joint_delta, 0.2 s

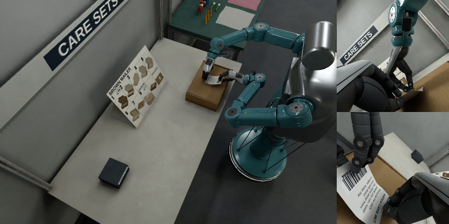R joints 89 20 -87 68 108 -54 -45, 579 -13 94, 2 7 -100, 14 99 7, 0, tips 15 45 123, 21 49 125, 6 48 124. L joints 64 8 -91 117 -25 -115 90, 475 -13 131, 64 2 -77, -76 -17 -63, 4, tips 15 -37 124, 21 -54 125, 4 -57 125. Torso joints 257. Base. Camera 395 967 1228, 22 -48 -85, -91 -42 0

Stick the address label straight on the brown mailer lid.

R497499498498498501498501t504527485i498480490m499492495 L447527547564440497423530t500520499i500483500m500486500 B500500500
